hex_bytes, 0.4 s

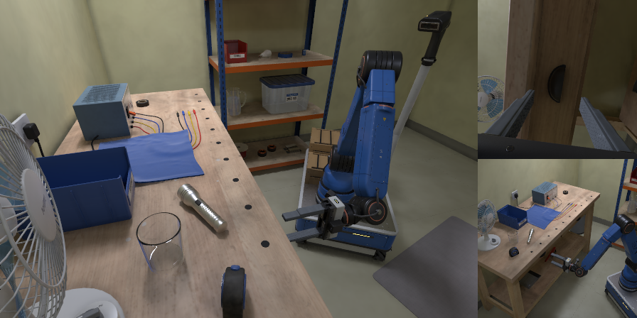R 130 560 519, -96 0 -27, 0 100 0, 80. Camera 1324, -1 53 85, 100 1 0

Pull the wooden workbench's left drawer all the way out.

80C7F686D8008008006DE
